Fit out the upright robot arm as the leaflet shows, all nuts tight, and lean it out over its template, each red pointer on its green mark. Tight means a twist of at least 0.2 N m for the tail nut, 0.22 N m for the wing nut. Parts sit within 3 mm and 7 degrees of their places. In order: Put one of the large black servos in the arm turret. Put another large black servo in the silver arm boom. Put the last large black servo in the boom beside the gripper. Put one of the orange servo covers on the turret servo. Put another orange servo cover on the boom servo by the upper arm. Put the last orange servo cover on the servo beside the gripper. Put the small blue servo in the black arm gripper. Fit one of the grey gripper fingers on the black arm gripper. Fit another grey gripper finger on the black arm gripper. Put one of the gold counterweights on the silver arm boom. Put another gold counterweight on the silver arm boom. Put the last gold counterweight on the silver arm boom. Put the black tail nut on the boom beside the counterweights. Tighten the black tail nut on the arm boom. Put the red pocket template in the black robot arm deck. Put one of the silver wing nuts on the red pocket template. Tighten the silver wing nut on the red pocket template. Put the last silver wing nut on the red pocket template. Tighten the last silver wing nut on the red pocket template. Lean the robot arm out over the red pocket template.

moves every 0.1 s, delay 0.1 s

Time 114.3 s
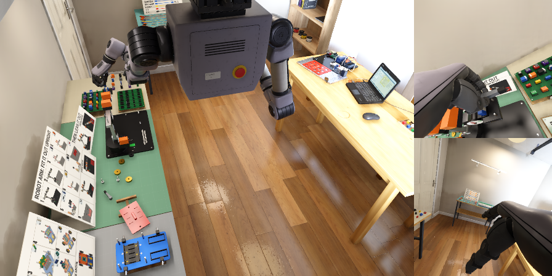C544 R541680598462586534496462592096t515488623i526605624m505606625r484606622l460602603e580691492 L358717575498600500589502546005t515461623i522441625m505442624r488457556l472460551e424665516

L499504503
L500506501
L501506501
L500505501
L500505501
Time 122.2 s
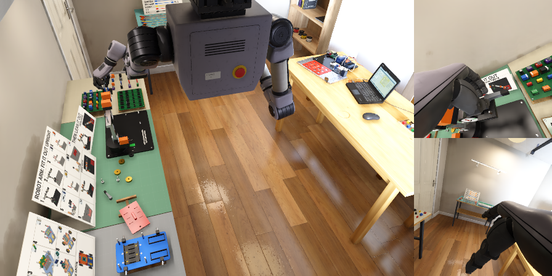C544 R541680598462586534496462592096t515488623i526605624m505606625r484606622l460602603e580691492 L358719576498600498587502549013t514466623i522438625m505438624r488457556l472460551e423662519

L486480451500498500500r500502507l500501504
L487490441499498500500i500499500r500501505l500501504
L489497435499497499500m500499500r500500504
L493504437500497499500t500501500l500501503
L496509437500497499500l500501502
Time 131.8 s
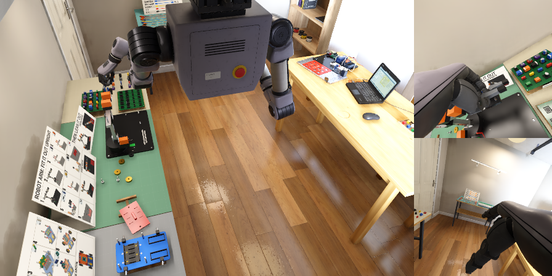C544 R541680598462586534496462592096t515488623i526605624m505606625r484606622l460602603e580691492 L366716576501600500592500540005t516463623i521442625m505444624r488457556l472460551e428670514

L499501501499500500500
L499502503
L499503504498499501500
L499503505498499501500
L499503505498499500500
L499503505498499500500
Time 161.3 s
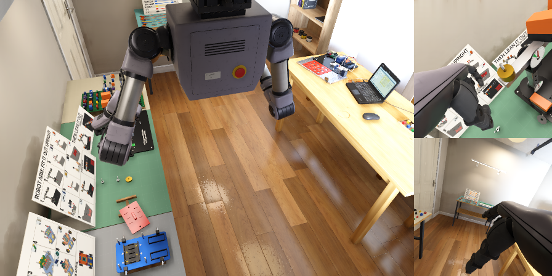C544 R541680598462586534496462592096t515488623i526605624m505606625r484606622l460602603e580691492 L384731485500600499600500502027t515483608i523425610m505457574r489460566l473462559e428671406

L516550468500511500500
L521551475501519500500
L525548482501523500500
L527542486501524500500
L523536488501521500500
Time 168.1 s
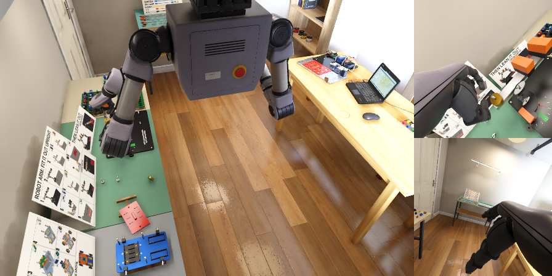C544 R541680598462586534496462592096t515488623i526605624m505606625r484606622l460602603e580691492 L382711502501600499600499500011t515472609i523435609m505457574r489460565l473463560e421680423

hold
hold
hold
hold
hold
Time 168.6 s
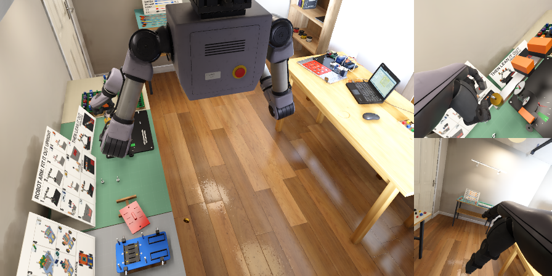C544 R541680598462586534496462592096t515488623i526605624m505606625r484606622l460602603e580691492 L382711502501600499600499500011t515472609i523435609m505457574r489460566l473463560e421680423

hold
hold
hold
hold
hold
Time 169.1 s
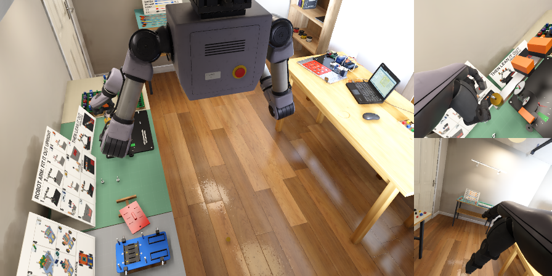C544 R541680598462586534496462592096t515488623i526605624m505606625r484606622l460602603e580691492 L382711502501600499600499500011t515472609i523435609m505457574r489460566l473463560e421680423

hold
hold
hold
hold
hold
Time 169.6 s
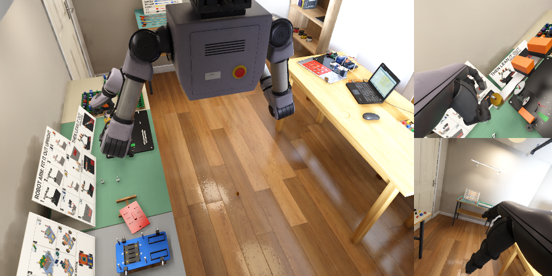C544 R541680598462586534496462592096t515488623i526605624m505606625r484606622l460602603e580691492 L382711502501600499600499500011t515472609i523435609m505457574r489460566l473463560e421680423

hold
hold
hold
hold
hold
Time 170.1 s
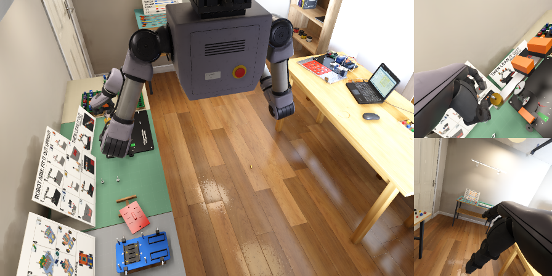C544 R541680598462586534496462592096t515488623i526605624m505606625r484606622l460602603e580691492 L382711502501600499600499500011t515472609i523435609m505457574r489460566l473463560e421680423

hold
hold
hold
hold
hold
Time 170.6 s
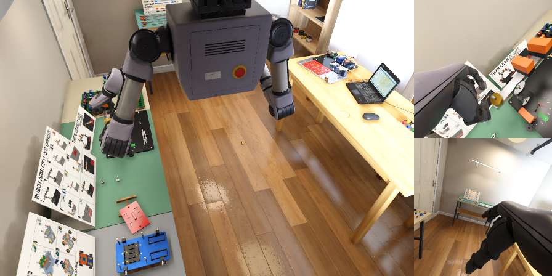C544 R541680598462586534496462592096t515488623i526605624m505606625r484606622l460602603e580691492 L382711502501600499600499500011t515472609i523435609m505457574r489460566l473463560e421680423

hold
hold
hold
hold
hold
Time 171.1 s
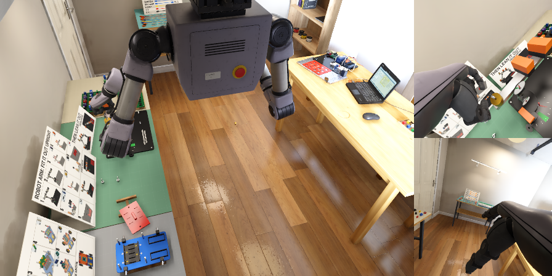C544 R541680598462586534496462592096t515488623i526605624m505606625r484606622l460602603e580691492 L382711502501600499600499500011t515472609i523435609m505457574r489460566l473463560e421680423

hold
hold
hold
hold
hold
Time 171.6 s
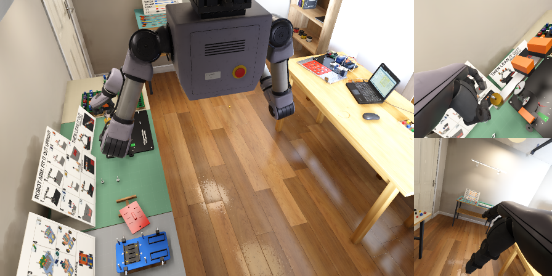C544 R541680598462586534496462592096t515488623i526605624m505606625r484606622l460602603e580691492 L382711502501600499600499500011t515472609i523435609m505457574r489460566l473463560e421680423

hold
hold
hold
hold
hold
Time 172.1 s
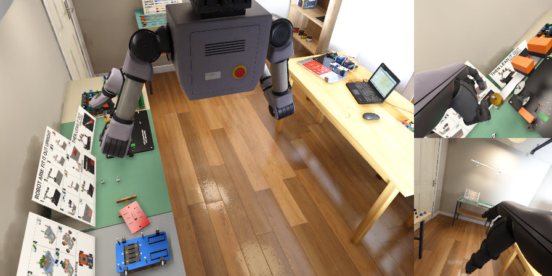C544 R541680598462586534496462592096t515488623i526605624m505606625r484606622l460602603e580691492 L382711502501600499600499500011t515472609i523435609m505457574r489460566l473463560e421680423

hold
hold
hold
hold
hold
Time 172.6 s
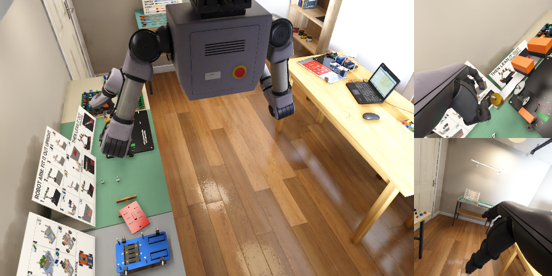C544 R541680598462586534496462592096t515488623i526605624m505606625r484606622l460602603e580691492 L382711502501600499600499500011t515472609i523435609m505457574r489460566l473463560e421680423

hold
hold
hold
hold
hold
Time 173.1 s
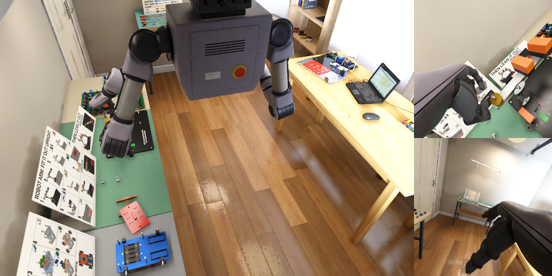C544 R541680598462586534496462592096t515488623i526605624m505606625r484606622l460602603e580691492 L382711502501600499600499500011t515472609i523435609m505457574r489460566l473463560e421680423

hold
hold
hold
hold
hold
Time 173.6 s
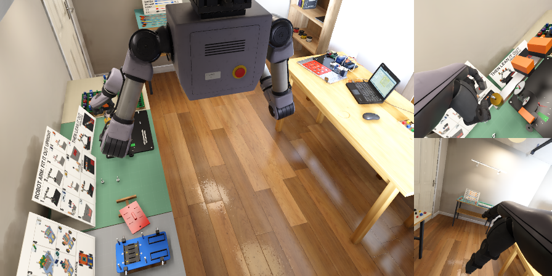C544 R541680598462586534496462592096t515488623i526605624m505606625r484606622l460602603e580691492 L382711502501600499600499500011t515472609i523435609m505457574r489460566l473463560e421680423

hold
hold
hold
hold
L500490501500501500500t500501500i500499500
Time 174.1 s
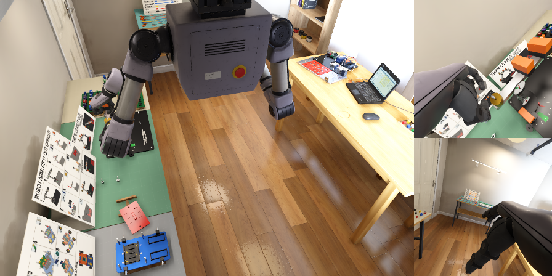C544 R541680598462586534496462592096t515488623i526605624m505606625r484606622l460602603e580691492 L382711502501600499600499500011t515472609i523435609m505457574r489460566l473463560e421680423

L501479504500503500500t500505500i500496500
L504471514500509500500t500508501i501492500
L509470525500516500500t500510501i501491500
L513477536500523500500
L514486542500529500500t500504499
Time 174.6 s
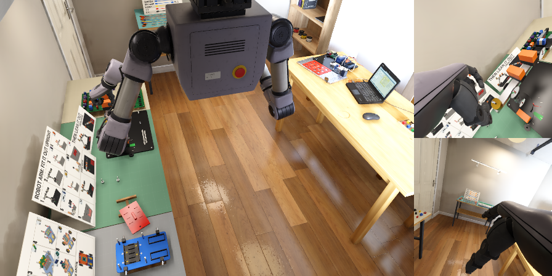C544 R541680598462586534496462592096t515488623i526605624m505606625r484606622l460602603e580691492 L384700508501600499599499487022t515479609i523428609m505457574r489460566l473463560e418681428

L515493545501531500500
L514494546501531500500
L514495545501530500500
L514494544501529500500
L512495537501524500500
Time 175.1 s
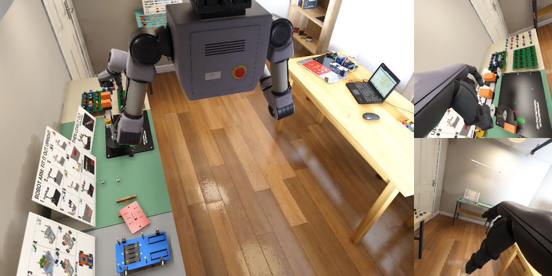C544 R541680598462586534496462592096t515488623i526605624m505606625r484606622l460602603e580691492 L391695531501600499578499437027t515483608i523425609m505457574r489460566l473463560e427689449

L510496530501519500500
L507498521501515500500
L504498514501510500500
L502499507500505500500
L501500503500502500500
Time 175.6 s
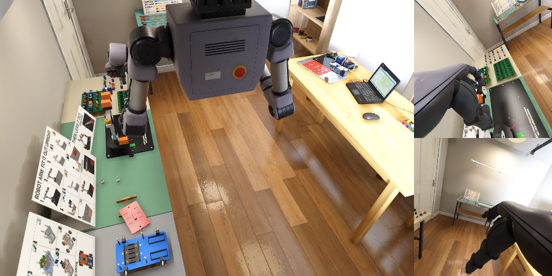C544 R541680598462586534496462592096t515488623i526605624m505606625r484606622l460602603e580691492 L395693546500600500553500415027t515483608i523425609m505457574r489460566l473463560e428690461

hold
hold
hold
B500499497
B501497492
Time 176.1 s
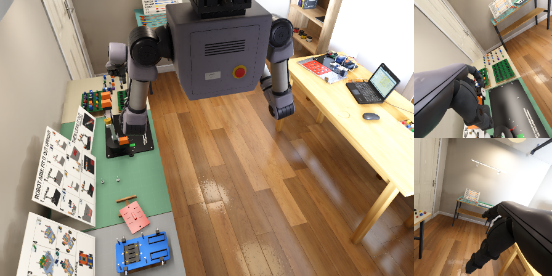C544 R541680598462586534496462592096t515488623i526605624m505606625r484606622l460602603e580691492 L396693547500600500551500414027t515483608i523425609m505457574r489460566l473463560e428690462

B503494486
B504491480
B505489474
B505487468
B506484463
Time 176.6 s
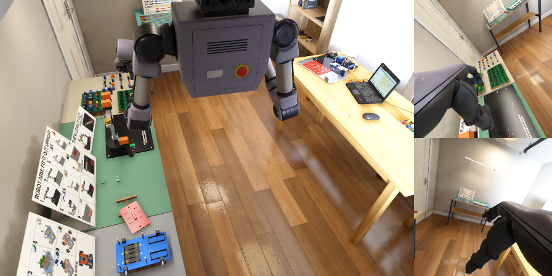C544 R554680598465586537503462592096t515488623i526605624m505606625r484606622l460602603e585691490 L405693557500600500545500411027t515483608i523425609m505457574r489460566l473463560e431690469

B506482457
B507479452
B508478447
B509476443
B510474439
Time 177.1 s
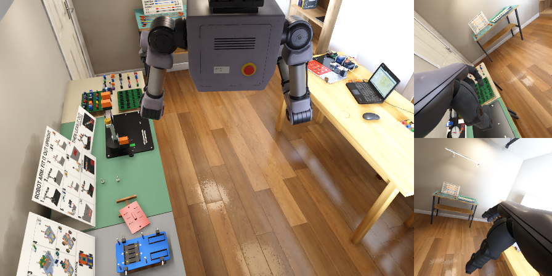C544 R586680594472586542519462590096t515488623i526605624m505606625r484606622l460602603e597691483 L432693580500600500529500404027t515483608i523425609m505457574r489460566l473463560e442690487

B510472434
B510471431
B511468426
B511467424
B512466420
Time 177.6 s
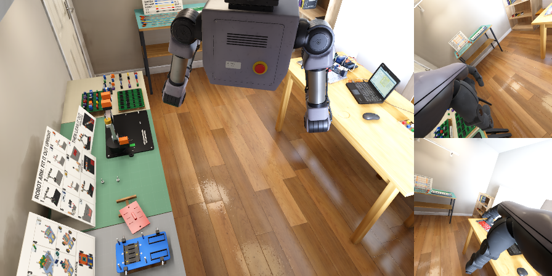C544 R630680579483586548541462583096t515488623i526605624m505606625r484606622l460602603e612691469 L477693604500600500504500400027t515483608i523425609m505457574r489460566l473463560e463690512

B512465417
B512464416
B512463415
B512463415
B512463414
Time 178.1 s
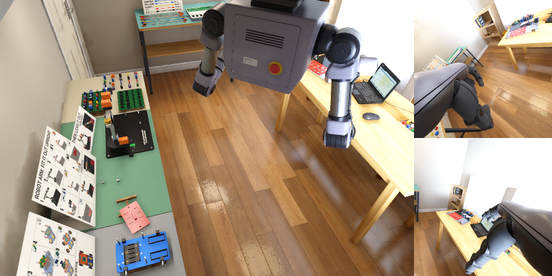C544 R677680546498586551564462566096t515488623i526605624m505606625r484606622l460602603e626691447 L539693617500600500473500404027t515483608i523425609m505457574r489460566l473463560e496690533

B512463412
B513463412
B513463413
B512463415
B512463415
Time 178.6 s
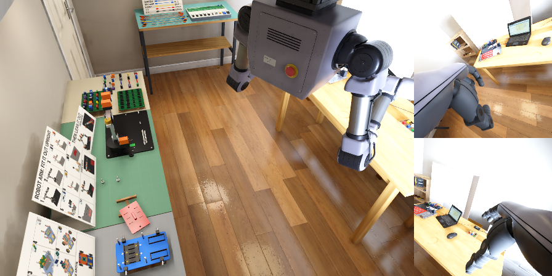C544 R712680499515586549582462542096t515488623i526605624m505606625r484606622l460602603e632691421 L604693609499600500444500417027t515483608i523425609m505457574r489460566l473463560e537690544

B512464417
B511466420
B511467423
B511467423
B511469427
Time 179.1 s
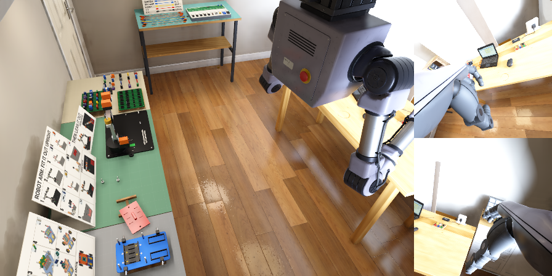C544 R729680446529586542591462516096t515488623i526605624m505606625r484606622l460602603e630691395 L659693584500600500422500438027t515483608i523425609m505457574r489460566l473463560e576690541

B510471430
B510472434
B510474439
B509476443
B508478448
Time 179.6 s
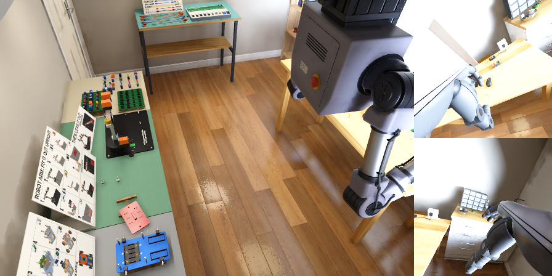C544 R732680401538586534592462493096t515488623i526605624m505606625r484606622l460602603e623691376 L698693551500600500409500459027t515483608i523425609m505457574r489460566l473463560e607690530

B507480454
B507483459
B506485464
B505487469
B504489475
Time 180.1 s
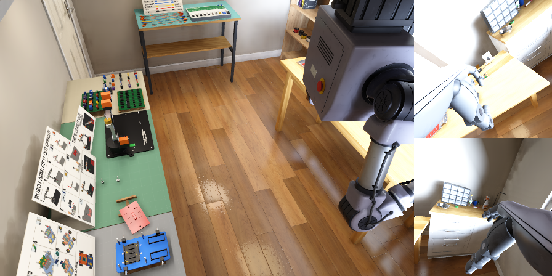C544 R727680372543586527590462478096t515488623i526605624m505606625r484606622l460602603e615691364 L717693526500600500404500474027t515483608i523425609m505457574r489460566l473463560e626690519

B503492480
B502495486
B501497492
hold
hold
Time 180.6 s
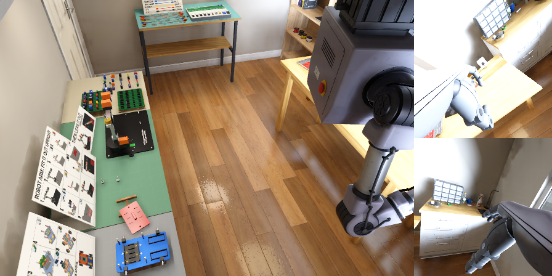C544 R724680362545586525589462473096t515488623i526605624m505606625r484606622l460602603e612691360 L723693517500600500402500479027t515483608i523425609m505457574r489460566l473463560e632690514

hold
hold
hold
B499501500
B498505502
B495511504
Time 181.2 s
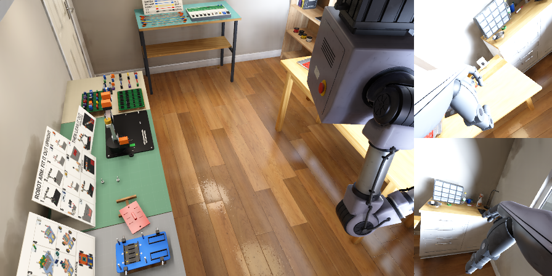C544 R724680363544586525589462474096t515488623i526605624m505606625r484606622l460602603e612691360 L723693517500600500402500479027t515483608i523425609m505457574r489460566l473463560e632690514

B492518506
B489524507
B486529509
B483535512
B481540514
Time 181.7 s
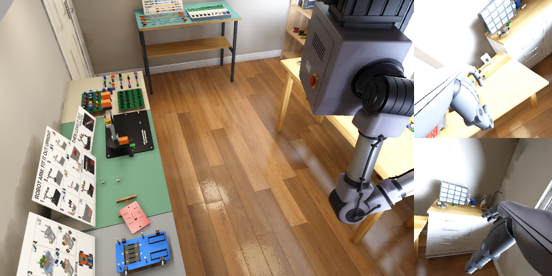C544 R721680378544586526589462476096t515488623i526605624m505606625r484606622l460602603e609691370 L716693532500600500403500476027t515483608i523425609m505457574r489460566l473463560e626690525

B478546515
B476550516
B474554518
B473556519
B470560520
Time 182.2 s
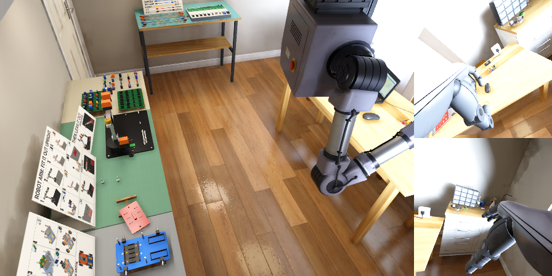C544 R713680411542586528591462482096t515488623i526605624m505606625r484606622l460602603e602691396 L698693565500600500404500470027t515483608i523425609m505457574r489460566l473463560e610690551

B469562520
B469564521
B468566522
B468566522
B467567522
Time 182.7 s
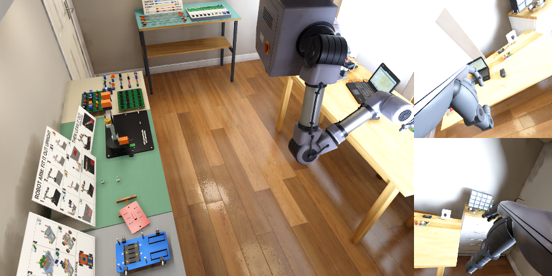C544 R699680454540586532592462489096t515488623i526605624m505606625r484606622l460602603e590691429 L672693606500600500407500463027t515483608i523425609m505457574r489460566l473463560e586690584

B468566522
B468565522
B469564521
B470562520
B472558519
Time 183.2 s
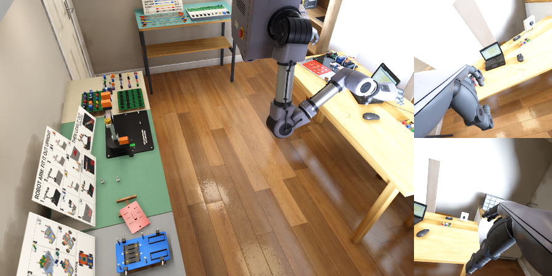C544 R681680496537586535592462496096t515488623i526605624m505606625r484606622l460602603e574691463 L642693646500600500410500456027t515483608i523425609m505457574r489460566l473463560e557690618

B473555519
B475551517
B478546515
B480542514
B482537512
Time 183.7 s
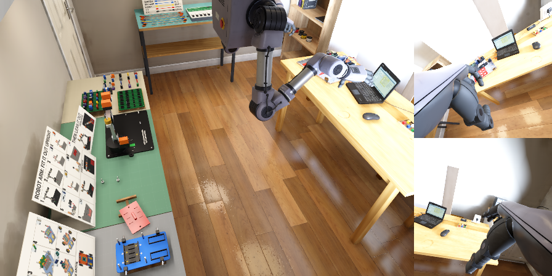C544 R664680529535586537592462502096t515488623i526605624m505606625r484606622l460602603e559691490 L616693675500600500413500450027t515483608i523425609m505457574r489460566l473463560e533690643

B485533511
B488526509
B490520507
B493514504
B497508502
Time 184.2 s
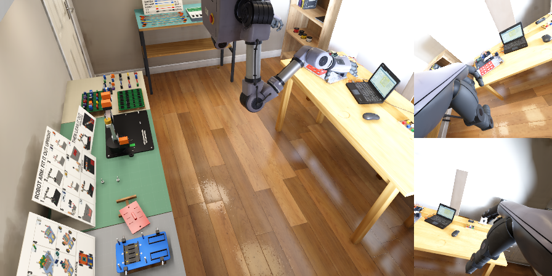C544 R655680545533586538592462505096t515488623i526605624m505606625r484606622l460602603e550691505 L601693690500600500415500447027t515483608i523425609m505457574r489460566l473463560e518690656

hold
hold
hold
hold
hold
L500501500
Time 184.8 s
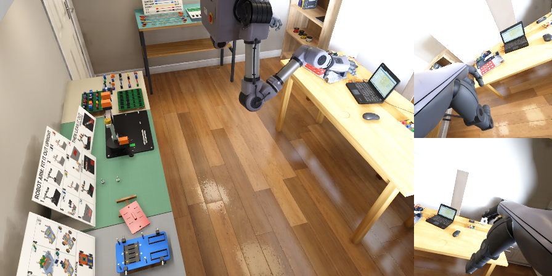C544 R654680547533586538592462505096t515488623i526605624m505606625r484606622l460602603e549691506 L601693692500600500415500447027t515483608i523425609m505457574r489460566l473463560e516690658

R500503500 L500503500
R500506500e500506500 L500506500e500506500
R500509500e501511500 L500509500e501511501
R500512500e501515500 L500512500e501514501
R500515500e501516500 L500515500e500516501
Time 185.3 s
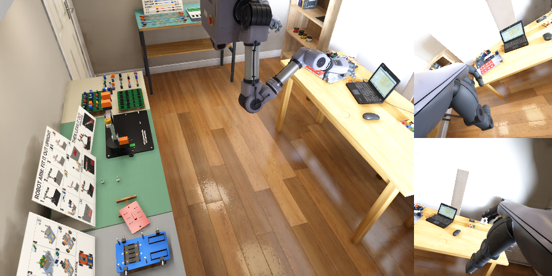C544 R654683547533586538592462505096t515488623i526605624m505606625r484606622l460602603e549693506 L601696692500600500415500447027t515483608i523425609m505457574r489460566l473463560e516693658

R500519500e500519500 L500518500e500519500
R500522500e499521500 L500522500e499521499
R500525500e498521500 L500525500e498521498
R500526500e497521501 L500526500e497521498
R500524500e498521501 L500524500e498522499
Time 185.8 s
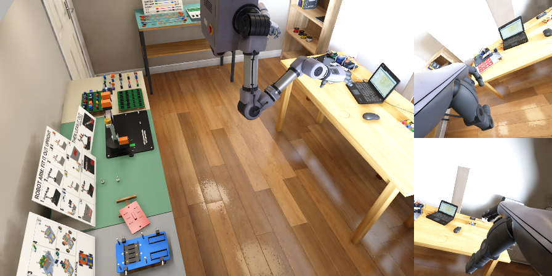C544 R654695547533586538592462505096t515488623i526605624m505606625r484606622l460602603e549703506 L601708692500600500415500447027t515483608i523425609m505457574r489460566l473463560e516703657

R500520500e500521500 L500520500e500521500
R500520500e501521500 L500520500e500521500
R500520500e500521500 L500520500e500521500
R500521500e500521500 L500521500e500521500
R500522500e500522500 L500522500e500522500
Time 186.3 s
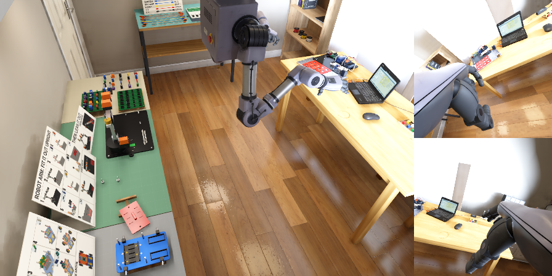C544 R654706547533586538592462505096t515488623i526605624m505606625r484606622l460602603e548714506 L601719692500600500415500447027t515483608i523425609m505457574r489460566l473463560e516714657

R500522500e500521500 L500522500e500522500
R500520500e500521500 L500520500e500521500
R500521500e500521500 L500521500e499521500
R500521500e500521500 L500521500e500521500
R500520500e500521499 L500521500e500521500
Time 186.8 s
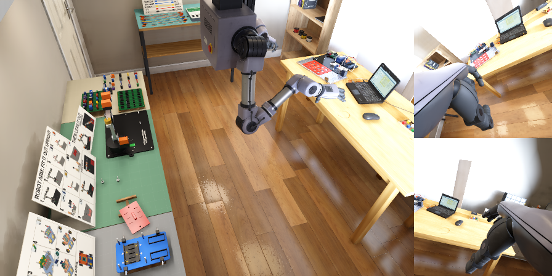C544 R654718547533586538592462505096t515488623i526605624m505606625r484606622l460602603e548726507 L601731692500600500415500447027t515483608i523425609m505457574r489460566l473463560e515725657

R500519500e501520499 L500519500e500520500
R500520500e500521500 L500520500e500521500
R500522500e499521500 L500521500e500521500
R500522500e499522500 L500522500e500522500
R500521500e500521500 L500521500e500521500
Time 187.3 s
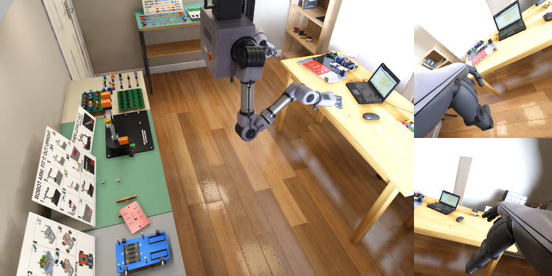C544 R654729547533586538592462505096t515488623i526605624m505606625r484606622l460602603e548737506 L601742692500600500415500447027t515483608i523425609m505457574r489460566l473463560e515736657

R500520500e500521500 L500520500e500521500
R500520500e501521500 L500519500e500521500
R500522500e500522500 L500522500e500522500
R500520500e500521500 L500521500e500521500
R500522500e499521500 L500522500e499521500
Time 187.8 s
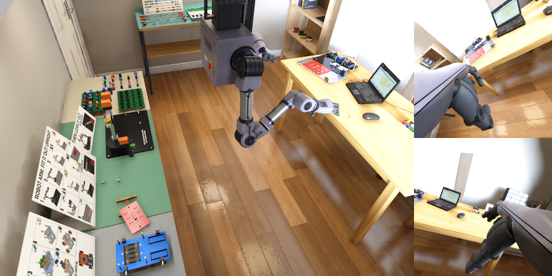C544 R654740547533586538592462505096t515488623i526605624m505606625r484606622l460602603e548748506 L601753692500600500415500447027t515483608i523425609m505457574r489460566l473463560e516748657

R500521500e500521500 L500521500e500521500
R500522500e500522500 L500522500e500522500
R500521500e500521500 L500521500e500521500
R500520500e500521500 L500520500e500521500
R500521500e500521500 L500521500e500521500
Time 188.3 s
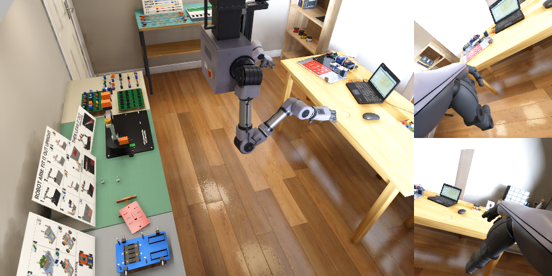C544 R654751547533586538592462505096t515488623i526605624m505606625r484606622l460602603e548760507 L601764692500600500415500447027t515483608i523425609m505457574r489460566l473463560e515759657

R500521500e500521500 L500521500e500521500
R500520500e500521499 L500520500e500521500
R500521500e500521499 L500521500e500521500
R500522500e500521500 L500522500e500522500
R500521500e500521500 L500521500e500521500
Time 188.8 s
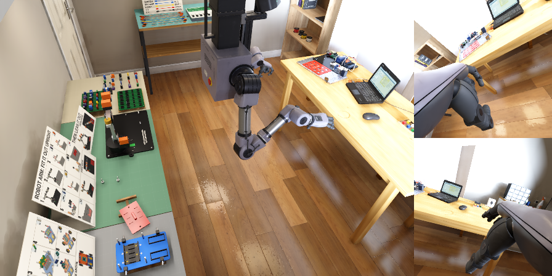C544 R654763547533586538592462505096t515488623i526605624m505606625r484606622l460602603e548771506 L601775692500600500415500447027t515483608i523425609m505457574r489460566l473463560e516770657

R500520500e500521500 L500520500e500521500
R500519500e500520500 L500520500e500520500
R500520500e500521500 L500520500e500521500
R500520500e501521500 L500519500e501521501
R500518500e502521499 L500518500e502521501
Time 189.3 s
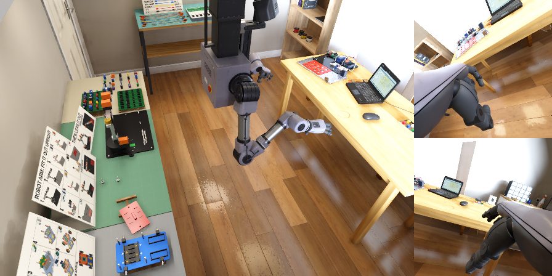C544 R654773547533586538592462505096t515488623i526605624m505606625r484606622l460602603e548782506 L601786692500600500415500447027t515483608i523425609m505457574r489460566l473463560e516781657

R500515500e503520499 L500515500e503520502
R500511500e502515499 L500511500e502515502
R500509500e501510500 L500508500e501510501
R500505500e500504500 L500505500e500504500
hold
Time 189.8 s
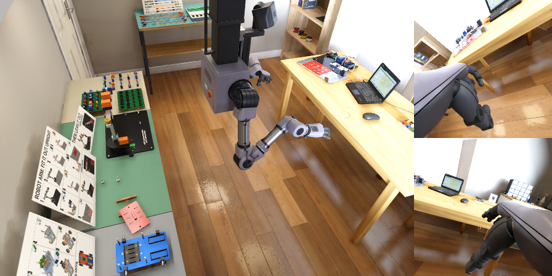C544 R654780547533586538592462505096t515488623i526605624m505606625r484606622l460602603e549791506 L601792692500600500415500447027t515483608i523425609m505457574r489460566l473463560e516790658

hold
hold
R500501500 L500502500
R500504500e500504500 L500504500e500504500
R500509500e500509500 L500509500e500509500
R500515500e500515500 L500514500e500515500
